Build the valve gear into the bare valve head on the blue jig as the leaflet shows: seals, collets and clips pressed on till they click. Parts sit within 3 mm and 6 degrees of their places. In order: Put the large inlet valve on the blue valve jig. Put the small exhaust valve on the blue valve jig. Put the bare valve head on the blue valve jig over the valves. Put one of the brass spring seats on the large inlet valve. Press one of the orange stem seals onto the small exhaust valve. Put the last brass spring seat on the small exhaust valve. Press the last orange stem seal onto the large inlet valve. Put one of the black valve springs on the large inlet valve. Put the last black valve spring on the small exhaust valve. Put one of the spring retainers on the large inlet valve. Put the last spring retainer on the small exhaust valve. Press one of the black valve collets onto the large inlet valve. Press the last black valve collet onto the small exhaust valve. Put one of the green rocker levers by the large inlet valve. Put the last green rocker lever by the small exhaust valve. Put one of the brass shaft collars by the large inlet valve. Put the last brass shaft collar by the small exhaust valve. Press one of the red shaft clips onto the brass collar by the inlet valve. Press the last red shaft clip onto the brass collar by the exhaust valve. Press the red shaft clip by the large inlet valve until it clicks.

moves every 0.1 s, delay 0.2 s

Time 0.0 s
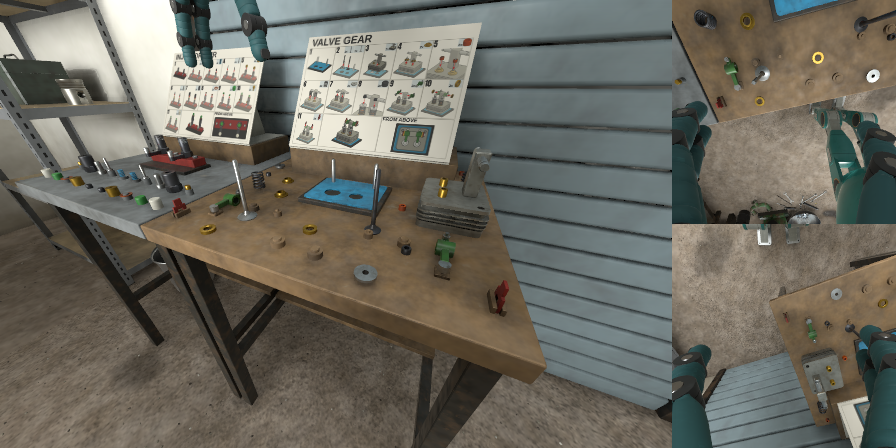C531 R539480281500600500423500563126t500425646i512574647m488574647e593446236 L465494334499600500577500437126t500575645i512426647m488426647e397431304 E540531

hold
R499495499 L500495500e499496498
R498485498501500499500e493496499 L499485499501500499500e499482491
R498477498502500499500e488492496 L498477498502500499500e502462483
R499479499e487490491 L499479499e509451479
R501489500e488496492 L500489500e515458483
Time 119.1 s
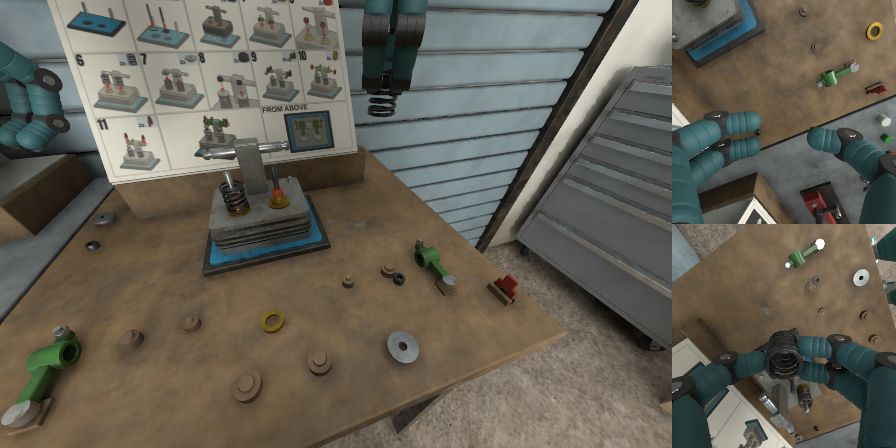C540 R507515313499600499480499402022t500478630i512518631m488518631e581463304 L427525290500600500482500402036t500527629i512474631m488474630e382476231 E483540

R452508504499514501500 L460536509
R456513504499514501500 L461536511
R464518504500512501500 L465533518
R473522503500510501500 L470529526
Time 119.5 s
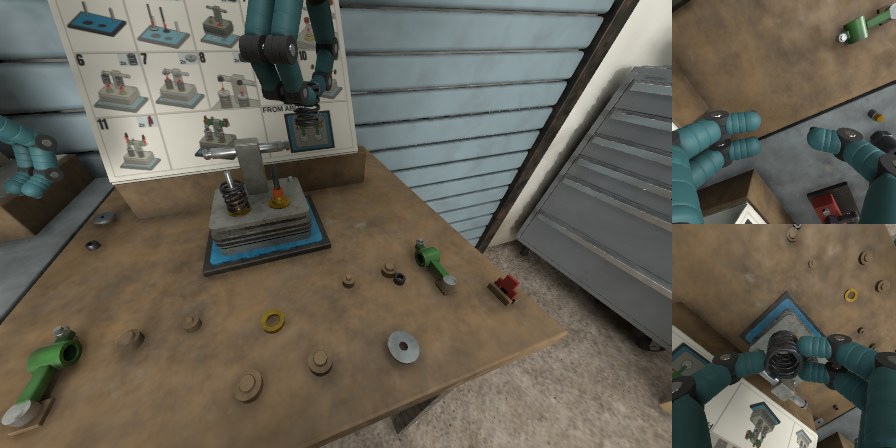C540 R487519315498600497460497408022t500478630i512518631m488518631e562466306 L410541295500600500482500402036t500527629i512474631m488474630e380481226 E483540

R485519502500506501500 L477522532
R494513501500503501500 L484515537
R499506501 L488511540
L491510538
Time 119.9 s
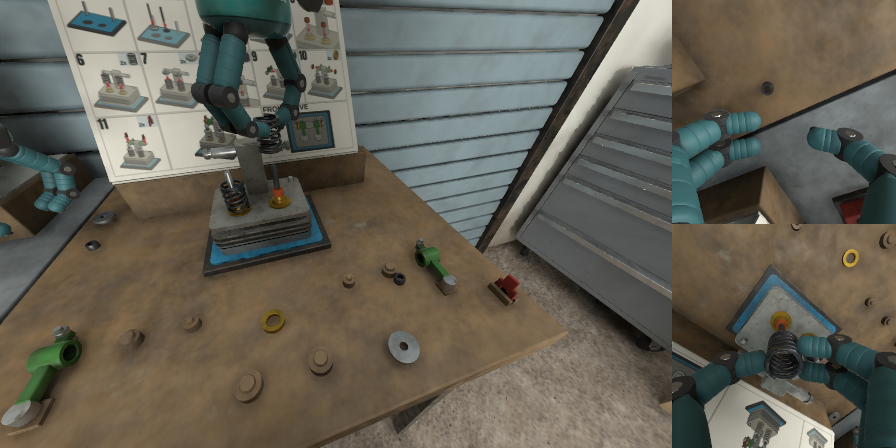C540 R479526315497600497451496413022t500478630i512518631m488518631e555470306 L399551308501600500482500402036t500527629i512474631m488474630e386486234 E483540

L497509531500499500500
L503507522
L508508514
L509509509
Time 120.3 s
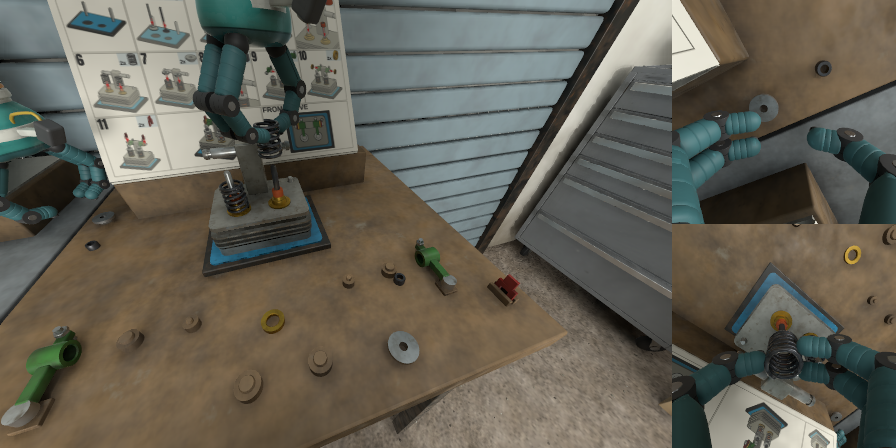C540 R479527316497600497451496413022t500478630i512518631m488518631e555471306 L397555321501600499483500402036t500527629i512474631m488474630e398487247 E483540

L506509505
L503507502
L501504500
hold
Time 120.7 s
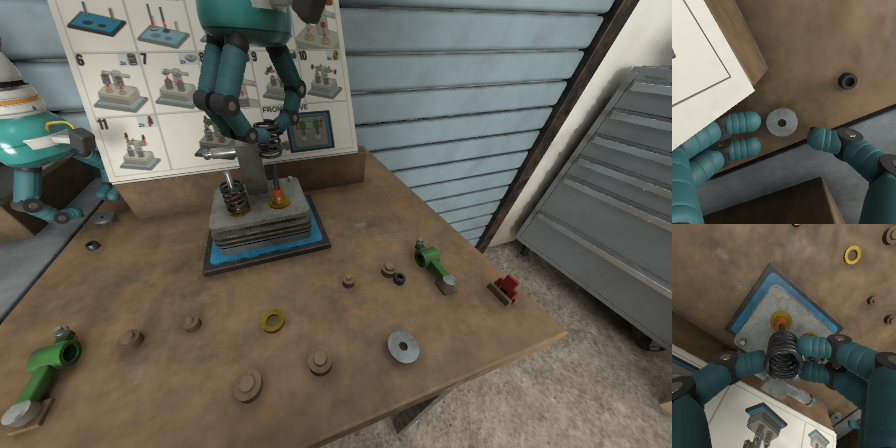C540 R479527316497600497451496413022t500478630i512518631m488518631e555471306 L399559323500600500483500401036t500527629i512474631m488474630e402489249 E483540

hold
hold
R500503500500500499500 L500504501500501501500
R499507500500500498500 L498508501
R499513500500500497500e493501499 L498513501
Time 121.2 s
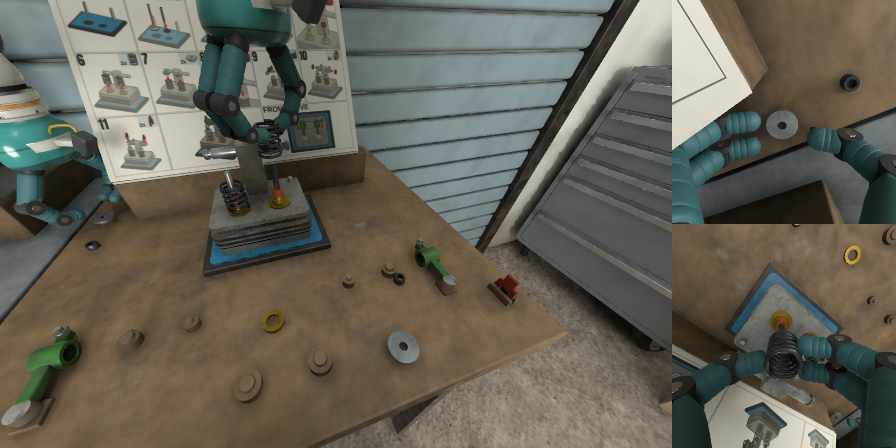C540 R479527316497600497451496413022t500478630i512518631m488518631e555471306 L399560323500600500483500402036t500527629i512474631m488474630e402489249 E483540

R500518500500500497500 L499516501t500494500i500504499m500504500
R500520500 L499512500i500505500m500505500
R500522500 L499507500i500505500
R500520500 L499502500i500505500m500505500
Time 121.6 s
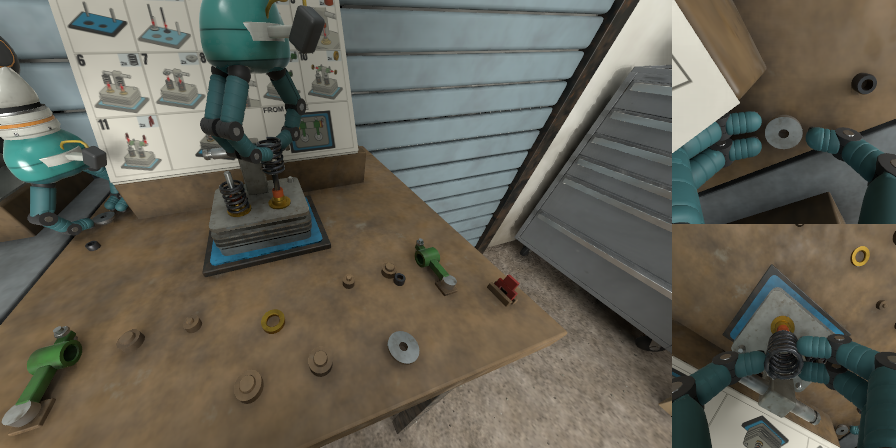C540 R479535316501600497451498413022t500478630i512518631m488518630e553473305 L398566323500600500482500402029t500523629i512477630m488476630e405492251 E483540

R500517500 Lt500503500i500505500m500505500
R500514500 Li500505500m500499500
R500510500 Lt500500499i500500499m500500499
R500505500 Lt500495498i500500499m500502499
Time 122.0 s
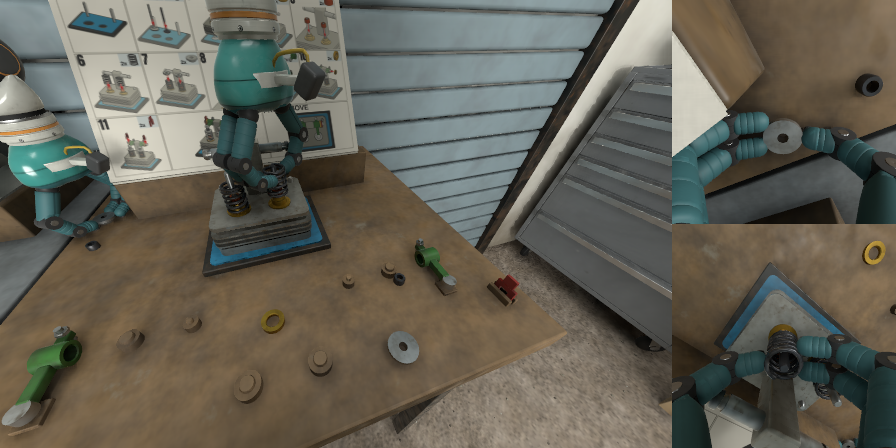C540 R479543316501600497451498413022t500478630i512518631m488518630e552478305 L398566324500600500482500402026t500524629i512482631m488480630e405492251 E483540

R500503500 Li500500499m500503499
L500497500t500498500i500499500m500501500
L500494500t500497499i500502499m500503499
L500489501i500503499
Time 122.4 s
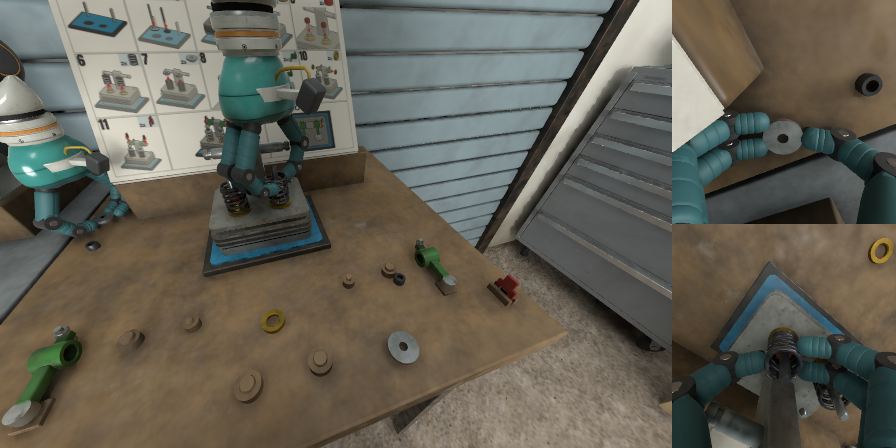C540 R479544316501600497451498413022t500478630i512518631m488518630e552479304 L398566323500600500482500402024t500522629i512480630m488480630e405492250 E483540

L500487500t500496499i500504499m500504499
L501488500m500504499
L500492500t500496499m500504499
L500496500t500495498i500504499m500505498
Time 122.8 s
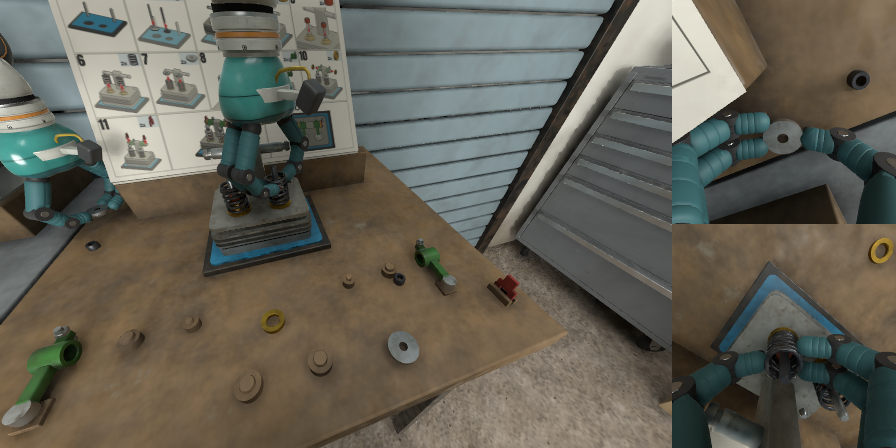C540 R479544316501600497451498413022t500478630i512518631m488518630e552478304 L398561324500600500482500402024t500522629i512481630m488480630e403490250 E483540

hold
hold
hold
Rt500503499i500497498m500497499 L499499499m500505498
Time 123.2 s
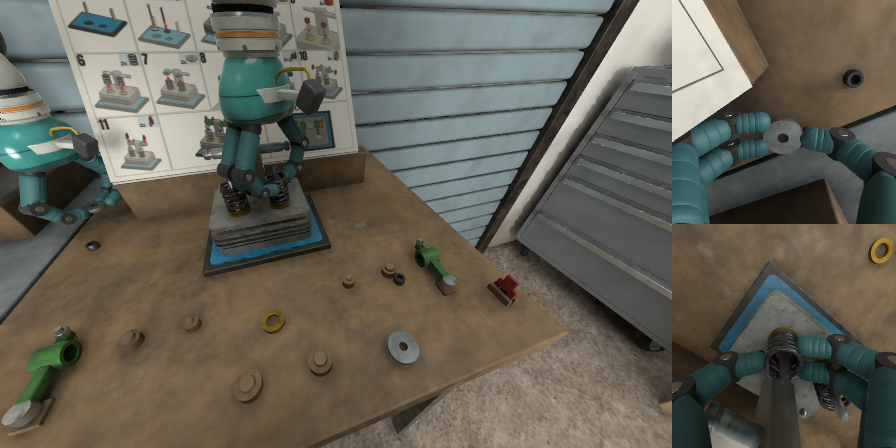C540 R479544316501600497451498413022t500478630i512518631m488518630e552479304 L398560324500600500482500402023t500521629i512482630m488481630e402490250 E483540

Rt500499500i500499500m500499500 L498498498i500504498
Rt500498500i500502500m500502500 L496496496t500494498e492495496
Rt500497500i500503500m500503500 L495494493
R500495500t500497500i500504500m500505500 L498492485i500505499
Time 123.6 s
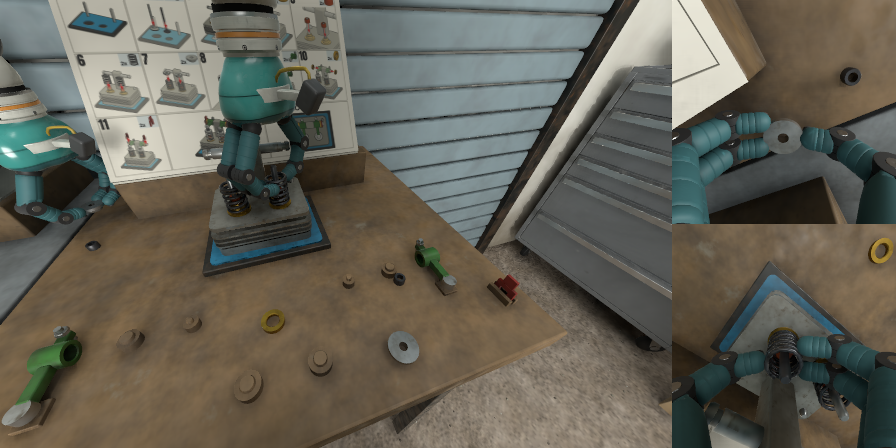C540 R479544316501600497451498413024t500477630i512518631m488518631e552478304 L397559323500600500482500402023t500521629i512482630m488481630e401489249 E483540

R500488500t500497500i500504500 L503491476m500506498
R503480496t500499500i500504500m500504500 L508490465i500505498
R508475491t500499500i500504500m500503500 L513488458500502500500
R516481482501501500500t500499500m500503500 L520485460500507500500
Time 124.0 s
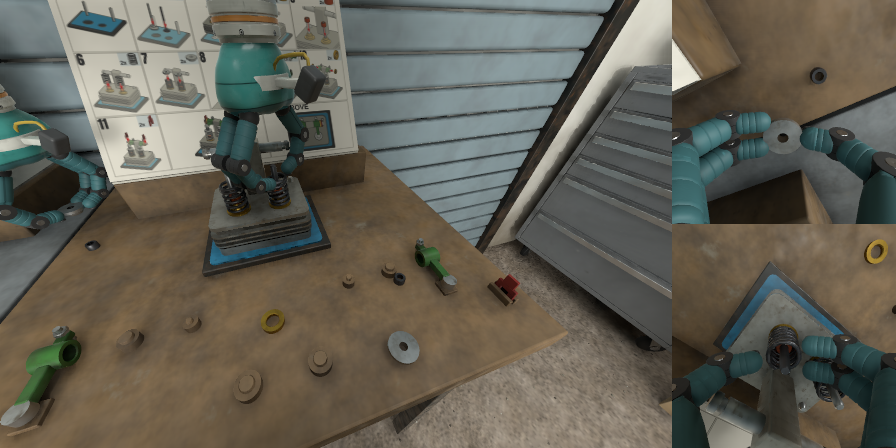C540 R480539315501600497451498413032t500474630i512523631m488523631e553476305 L399555313499600500482500402023t500521629i512482631m488481630e390488239 E483540

R523492473501502499500 L526482467499512499500
R529503467500503499500e529499501 L533479479499520499500
R531510465500503500500 L539477491500528499500
R533515463500504500500 L541476499500532499500e507488514
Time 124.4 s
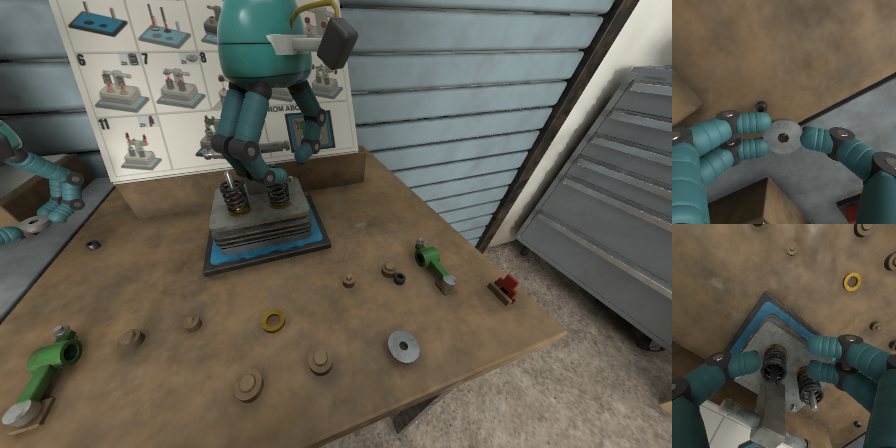C540 R489535305501600499449499414036t500473630i512526631m488526631e563474306 L409548299499600501465501406023t500521629i512482631m488481630e382485229 E483540

R533517462500504500500 L538478504499532500500
R532519463500504500500 L536479506499532500500
R531521465500504499500 L536481507500533499500
R529522467501504499500 L534481508500533499500
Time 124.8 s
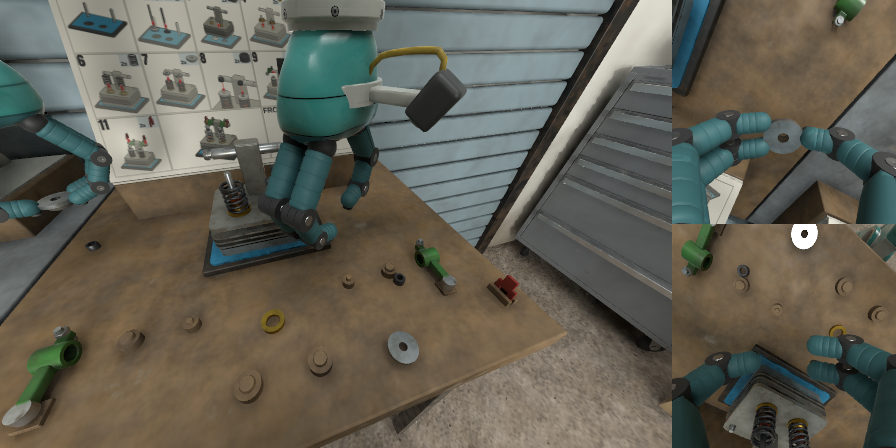C540 R503542288500600499444500417036t500473630i512526631m488526631e576478304 L426538300500600501425500433023t500521629i512482631m488481630e386481236 E483540

R527525469501503500500 L534482508500532500500
R522529474500502500500 L536483509500533500500
R517531480500502500500 L539482511501535499500
R510524489 L541482512501534499500
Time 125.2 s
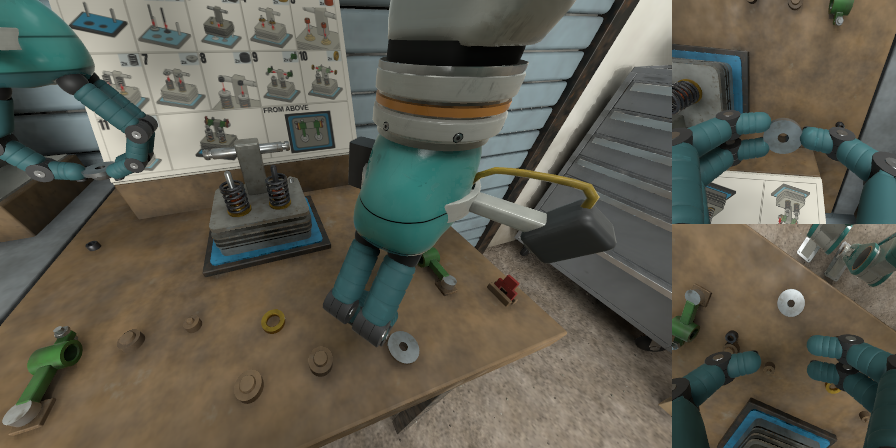C540 R515553275500600501440501420036t500473630i512526631m488526631e584485301 L441531303501600501403501477023t500521629i512482631m488481630e394478245 E483540

R504515495500501500500 L541485512501532500500
L540493512501529500500
R500502500 L535501511501524500500
L524505508500516500500
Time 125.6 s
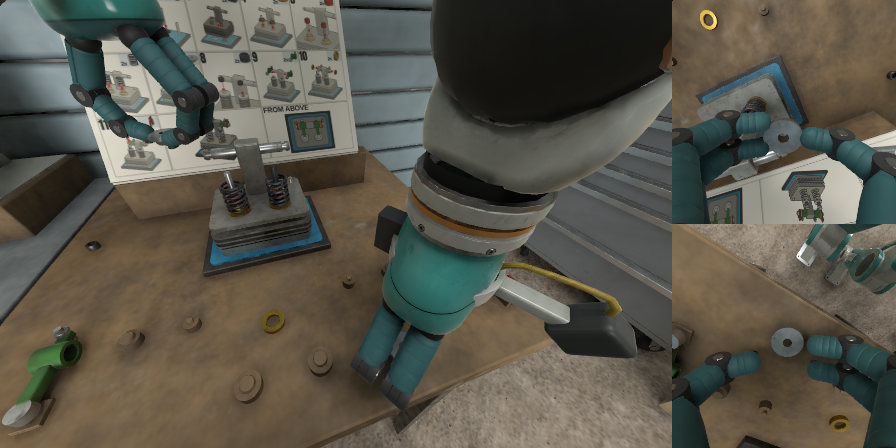C540 R517560272500600501439501421036t500473630i512526631m488526631e586490300 L459525309502600501403502525023t500521629i512482631m488481630e405475255 E483540

L512506504500508500500
L504505501501503500500
L501502500501501500500
hold
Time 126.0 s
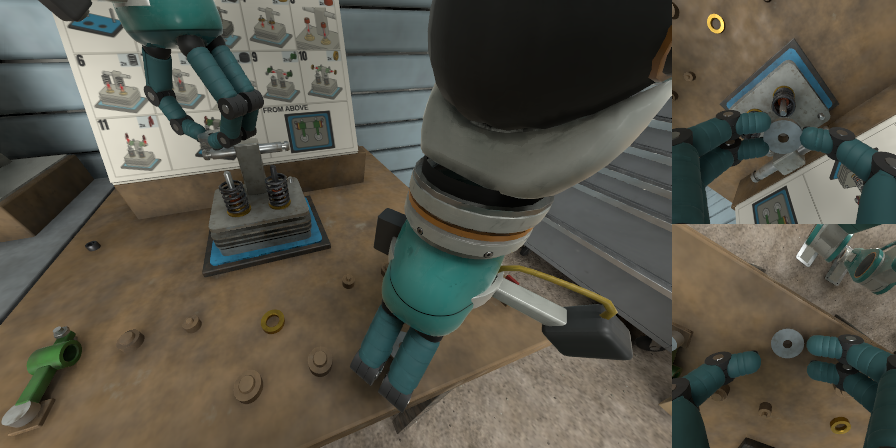C540 R517560272500600501439501421036t500473630i512526631m488526631e586490300 L466527311502600501409501540023t500521629i512482631m488481630e411476259 E483540

hold
R500504499 L500504500
R500509498499500500500 L500508500
R500513498 L500513500499500500500
R500514499t500506500i500495500m500495500 L500515500499500501500
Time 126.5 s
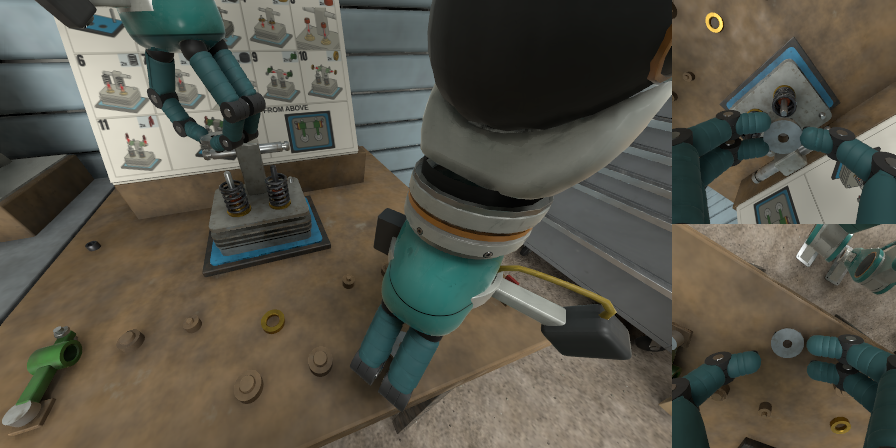C540 R517561272500600500439500421036t500473630i512526631m488526631e586491299 L466528311502600502409501541023t500521629i512482631m488481630e411477259 E483540

R501511499t500507500 L500515500
R500506500i500494500m500495500 L500512500
R500503500i500494500m500495500 L500510500e500502500
Rt500497500i500499500m500498500 L500510500e500501500
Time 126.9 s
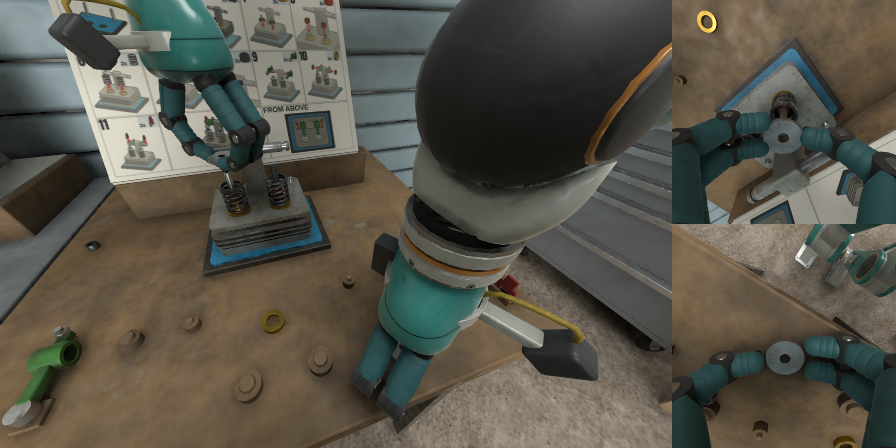C540 R518566271500600500439500421027t500478630i512522631m488522631e586494298 L466534311501600501409501541023t500521629i512482631m488481630e412480259 E483540

Rt500499499i500498499m500498499 L499510500
Rt500503497i500497498m500497498 L500509500
Rt500506497i500496498m500496498 L500507500
R500499500 L500504500
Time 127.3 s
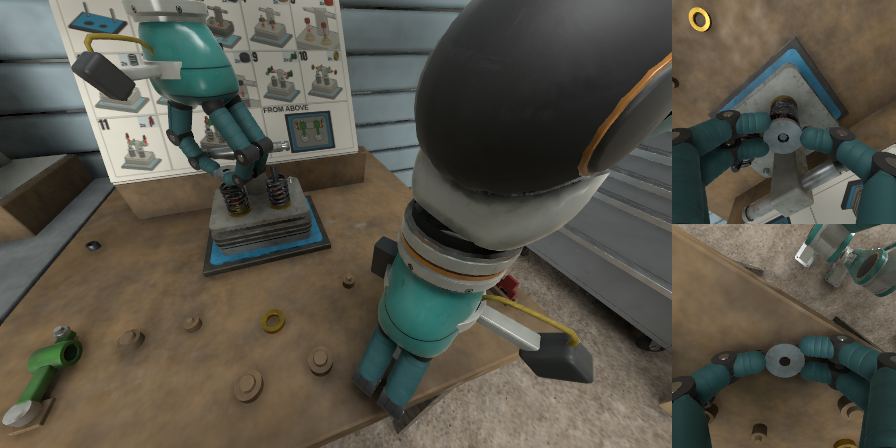C540 R517566271500600500439500421025t500477630i512519631m488520631e586494298 L466539311501600501409501541023t500521629i512482631m488481630e412481258 E483540

R500497500t500506498i500495499m500495499 L500502500
R500494500
R500489500
R500487500i500495498m500495498
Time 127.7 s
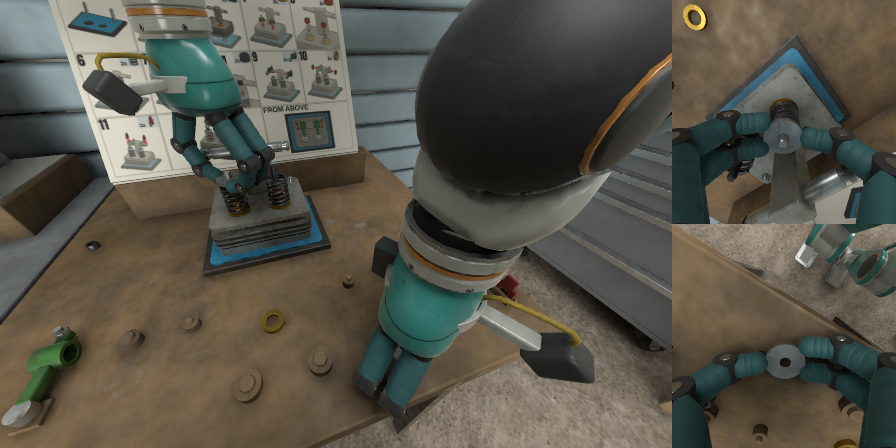C540 R518566271500600500439500421023t500479629i512519630m488519630e586493299 L466540311501600501409501541023t500521629i512482631m488481630e412482258 E483540

R500488500
R500492500
R500496500
hold
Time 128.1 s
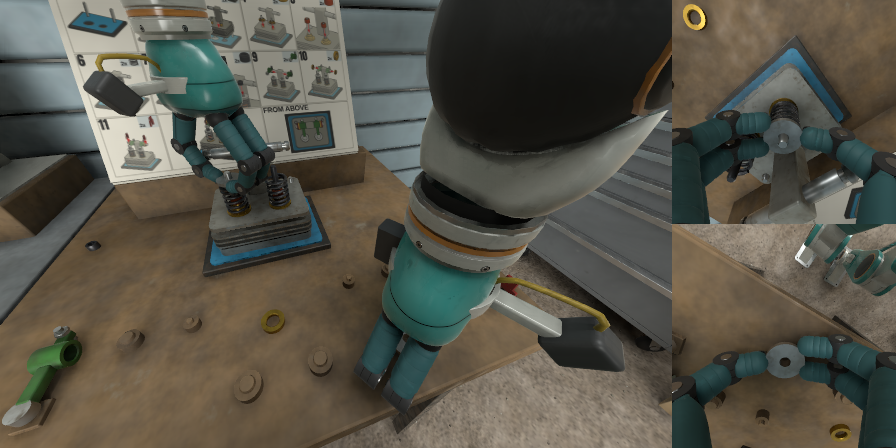C540 R518561271500600500439500421023t500479629i512518631m488519631e586491299 L466540311501600501409501541023t500521629i512482631m488481630e412482258 E483540

hold
R497492503 Lt500495498i500503499m500505498
R493484507500499500500 Lt500498499i500501499m500502499
R488476514499498500500 Lt500501500i500499500m500499500
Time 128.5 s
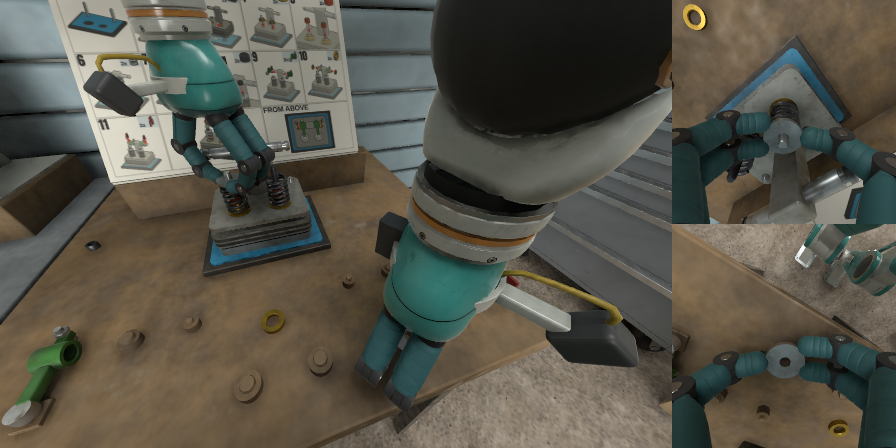C540 R517560271500600500439500421023t500479629i512518631m488519631e586490300 L466540311501600501409501541023t500521629i512482631m488481630e412482258 E483540

R483471520499498500500 Lt500502500i500498500m500498500
R477468527499497500500 L500496500t500503500i500497500m500497500
R473469531499496500500 L499490500t500504500i500496500m500496500
R472470533499496500500 L495483500i500495500
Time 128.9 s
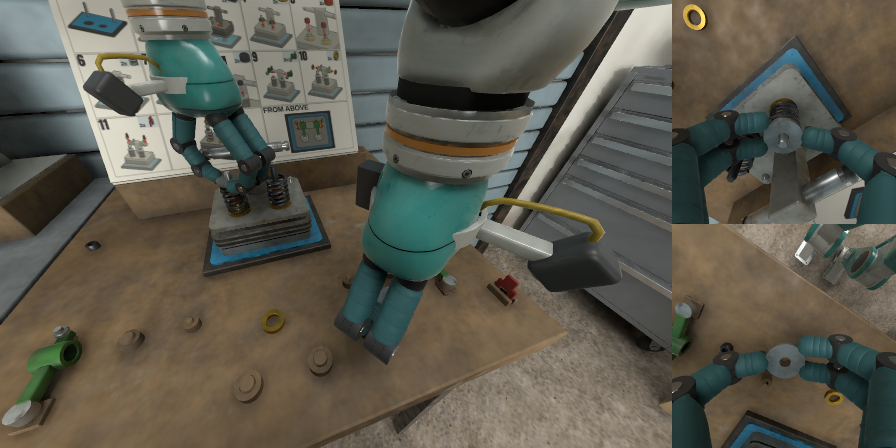C540 R510547280500600499441499419023t500479629i512518631m488519631e581482303 L466540311501600501409501541027t500524630i512480631m488479631e412481258 E483540

R472473532500497500500 L488479500499499500500t500494500i500503500m500504500
R471475534500497500500 L474483499499498500500t500495499i500503499m500502499
R469476536500496501500 L460491498500498500500t500495500i500503500m500503500
R468477537500496501500 L452502498500498500500t500499500i500501500
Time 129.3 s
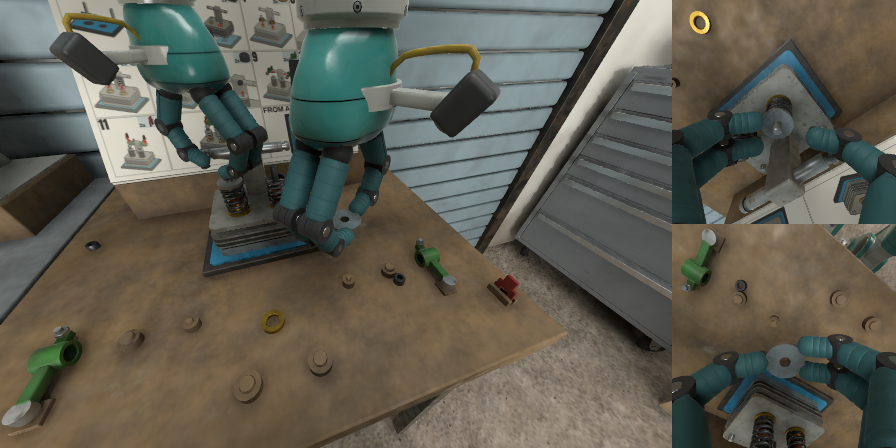C540 R499537293500600498445499416023t500479629i512518631m488519631e571474305 L462532311501600500408501540028t500523630i512478631m488478631e408477257 E483540

R468479537500497500500 L449509498500497500500t500497499i500502499m500502499
R471486534500497500500e470489501 L450515498499496501500t500501500i500501500m500501500
R476493528e474493499 L451517498500496501500t500499499i500503499m500503499
R485499519500499501500e483498499 L452521498500497501500t500500501i500501501m500502501
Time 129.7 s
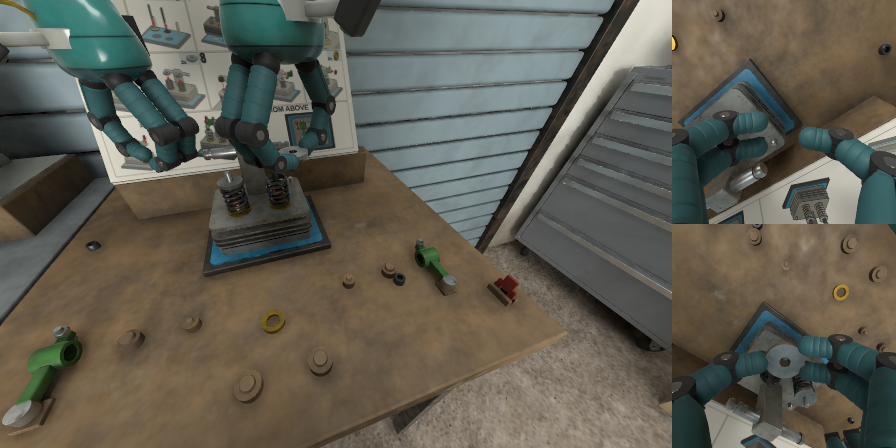C540 R485528308500600497450498414023t500479629i512518631m488519631e558469306 L441534310501600500407501536022t500520629i512480630m488480630e397478248 E483540

R491501511 L451522498500497500500t500498500i500501500m500501500
R497504504 L453528498499497500500t500501501m500499501
L456529499500497501500t500499500m500500501
L465531499500497501500t500500501
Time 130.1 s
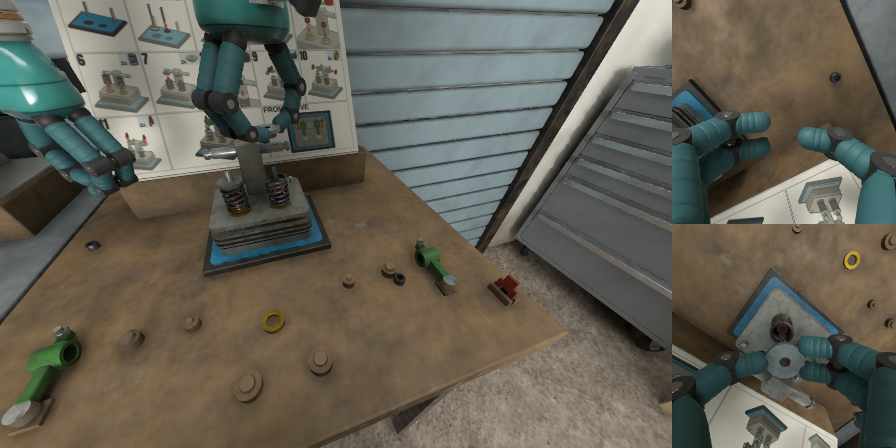C540 R479527316500600497451497413023t500479629i512518631m488519631e553469305 L420543309501600499405501531020t500519629i512482630m488482630e389482240 E483540

L475530498t500499500
L486524499500499500500e499507497
L494516500m500500499e500503499
L498508500e501502499
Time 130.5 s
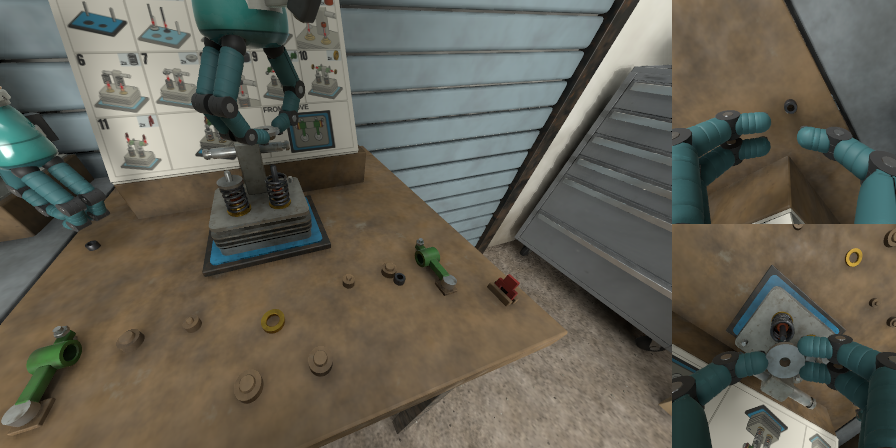C540 R479527316500600497451497413023t500479629i512518631m488519631e553469306 L407556308500600499404500528020t500519630i512482630m488482631e388486237 E483540

hold
hold
hold
R500504501 L501504500
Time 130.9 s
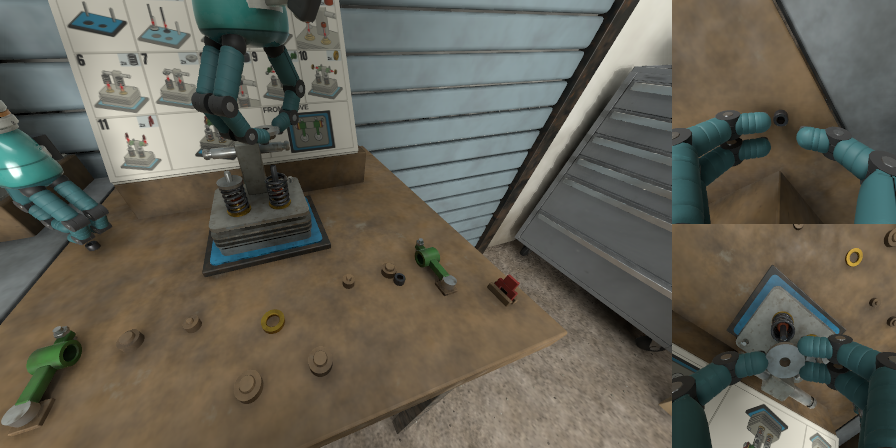C540 R479527316500600497451498413023t500479629i512518631m488519631e553469305 L406559308500600499404500528020t500519630i512482630m488482630e389487237 E483540

R500507501 L501508500501500500500
R500512500 L501514500
R500515500 L500515500t500496500i500504500m500504500
R500516500 L500512500t500495500
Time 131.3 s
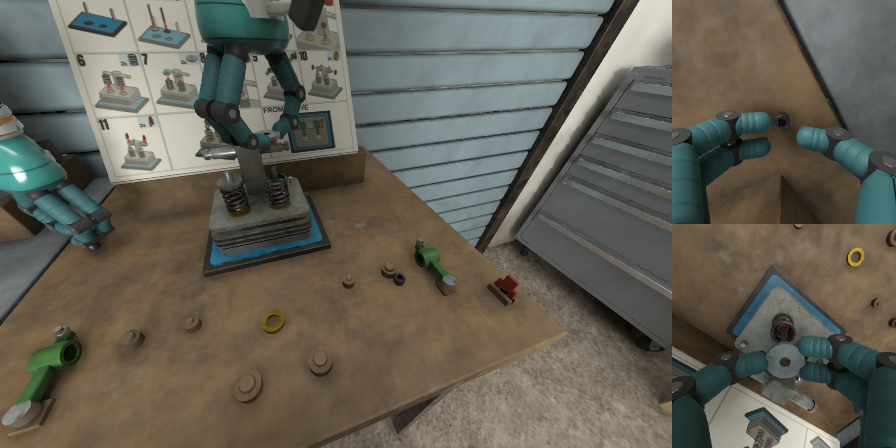C540 R479530316500600497451497413023t500479629i512518631m488519631e553471305 L406562308500600500404500528020t500519630i512482630m488482630e389489237 E483540

R500514500 L500507500i500504500m500505500
R500512500 L500503500t500497500i500505500m500505500
R500510500 Lt500497500m500505500
R500509500 L500501500t500497500i500505500m500505500
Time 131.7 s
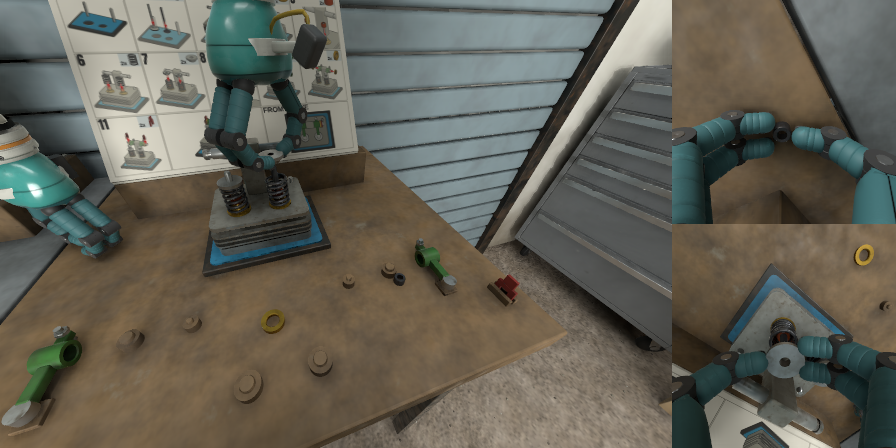C540 R479536316500600497451497413023t500479629i512518631m488519631e553474305 L406566308500600500404500528011t500514629i512486630m488486630e390491237 E483540

R500509500 Lt500501500i500500501m500505500
R500507500 Lt500500499i500501499m500500499
R500505500 Lt500498498i500502499m500501499
L500498500t500494497i500504498m500502498
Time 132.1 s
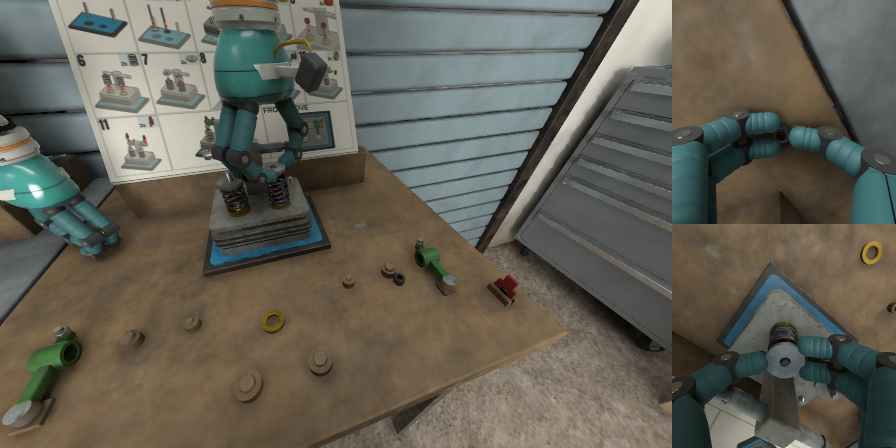C540 R479541316500600497451497413023t500479629i512518631m488519631e553477305 L406566308500600500404500528007t500514629i512489631m488491631e390491237 E483540

L500494500t500495497
L500489500t500496498m500503498
L500487500t500496498i500505498m500504498
L500488500
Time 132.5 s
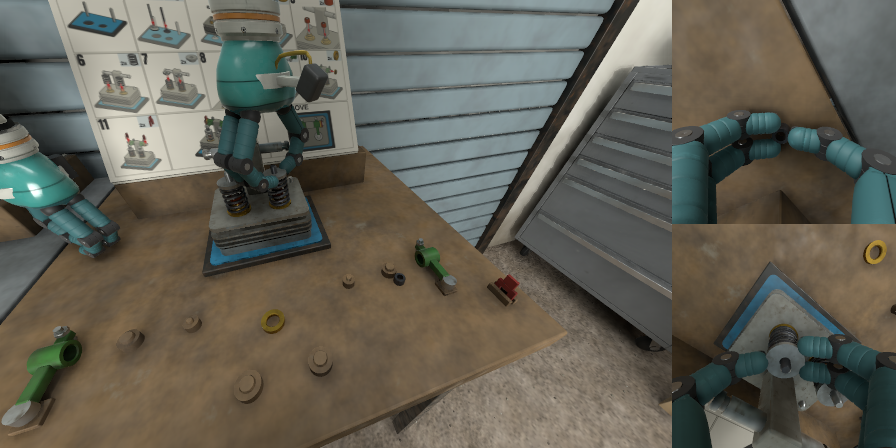C540 R479541316500600497451497413023t500479629i512518631m488519631e553477305 L406565308500600500404500528005t500512628i512489630m488490630e389490237 E483540

L500491500t500495498
Lm500505498
Li500506497
hold
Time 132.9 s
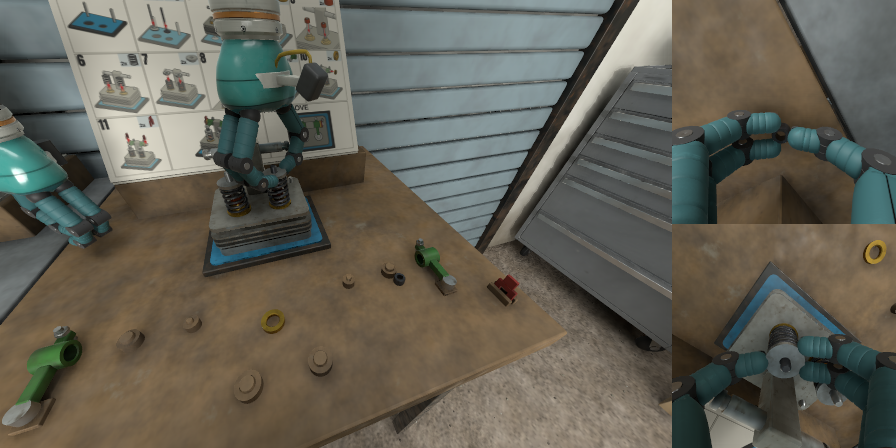C540 R479541316500600497451497413023t500479629i512518631m488519631e553477305 L406560308500600500404500528005t500512629i512489631m488491630e388488236 E483540

hold
Rt500503499i500497499m500497499 L504493501
Rt500499500i500499500m500499500 L510485501
Rt500498500i500502500m500502500 L519476501499500499500
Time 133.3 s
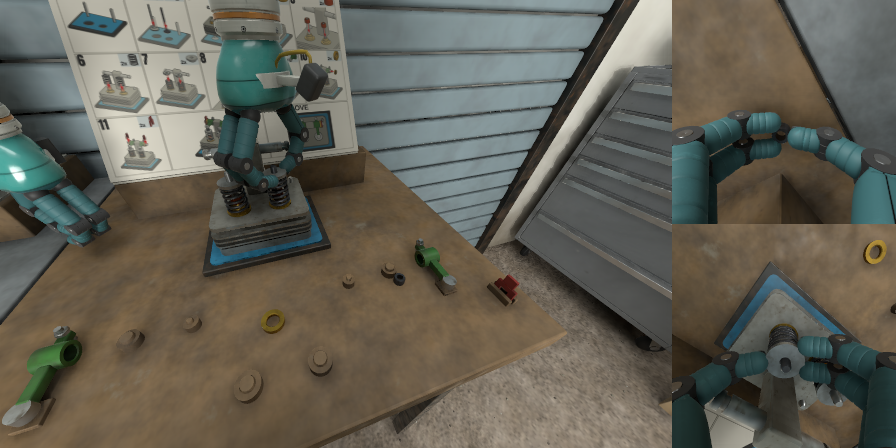C540 R479541316500600497451497413023t500479629i512518631m488519631e553477305 L406560308500600500404500528004t500512629i512489631m488491630e388487237 E483540

Rt500497500i500503500m500503500 L528471501
R500496500t500497500i500504500m500504500 L537469502498500498500
R501491500t500497500i500504500m500504500 L543470502498499498500
R504485498501499500500i500504500 L544473503498499498500
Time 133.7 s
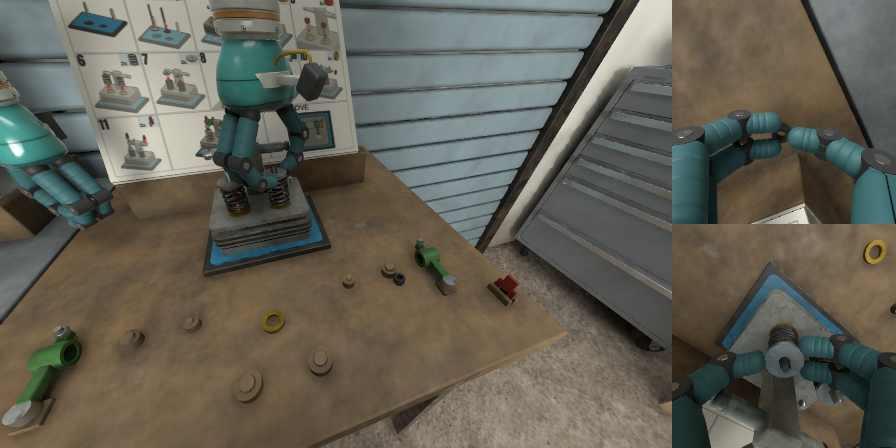C540 R479541316500600497451497413028t500476629i512521631m488521631e553477305 L416549308501600499404501528004t500512629i512490631m488491630e390483240 E483540

R510484494t500506501i500496500m500495500 L544475503498500498500e515489519
R521489489500499500500t500505499i500497499m500497499 L545476502498500498500e518489520
R531498484500498500500t500505500m500497500 L548478502498500498500e521492520
R539507479500497500500t500501499i500499499m500499499 L550479503498500498500
